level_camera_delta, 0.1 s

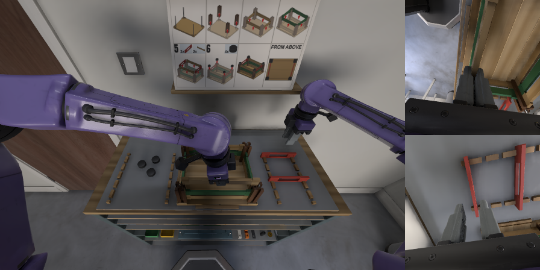R 354 449 405, 0 100 0, -1 0 -100, 26. L 56 420 209, 18 98 0, 1 0 100, 7. Base. Camera 591, 0 72 69, 100 0 0

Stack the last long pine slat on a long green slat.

R500500500500500500500 L500509500500500500498 B500500500
